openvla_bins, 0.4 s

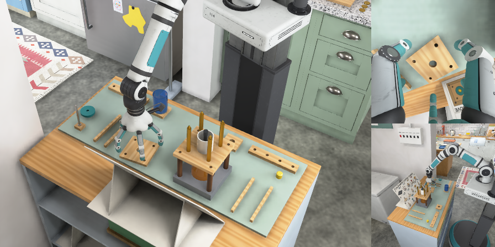R -168 61 1706, -1 70 71, -40 65 -65, 140, tips 0 -79 147, 74 -24 147, 46 63 147, -45 63 147, -74 -24 147. Base. Camera 1333, 2 -70 -71

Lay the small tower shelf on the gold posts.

128 138 137 128 128 128 227 128 128 128 128 128 128 128 128 128 128 128 128 128 128 128 128 128 128
